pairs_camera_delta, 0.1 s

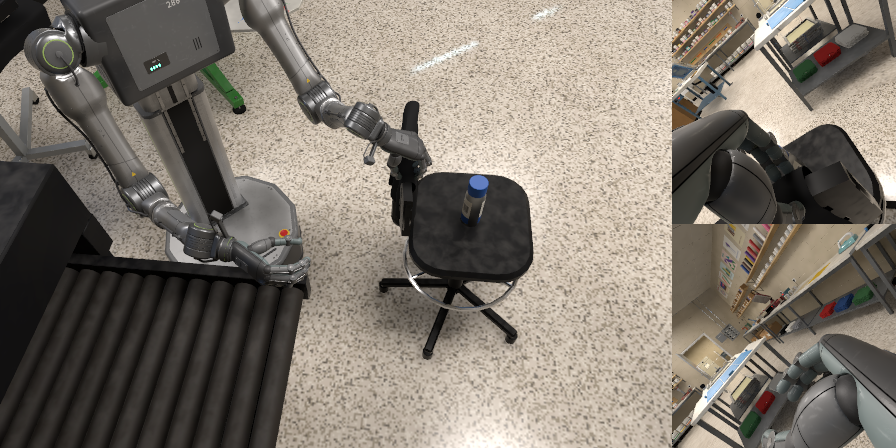R -87 68 1295, 93 -22 29, 35 76 -55, 44, tips 18 25 148, 25 87 149, 5 87 149, -15 88 145, -33 90 130. L 205 -140 1513, 12 52 85, -99 6 11, 32, tips 18 -29 148, 25 -78 149, 5 -81 149, -15 -77 145, -33 -83 130. Camera 2145, -7 -57 -82

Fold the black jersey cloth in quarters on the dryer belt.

R: position x=+0 y=+0 z=+0 grip=+1 thumb thumb_x=+0 thumb_y=+0 thumb_z=+0 index index_x=+0 index_y=+0 index_z=+0 middle middle_x=+0 middle_y=+0 middle_z=+0 ring ring_x=+0 ring_y=+0 ring_z=+0 little little_x=+0 little_y=+0 little_z=+0 | L: position x=+0 y=+0 z=+0 grip=-17 thumb thumb_x=+0 thumb_y=-5 thumb_z=+0 index index_x=+0 index_y=+5 index_z=+0 middle middle_x=+0 middle_y=+4 middle_z=+0 ring ring_x=+0 ring_y=+6 ring_z=+0 little little_x=+0 little_y=+5 little_z=+0
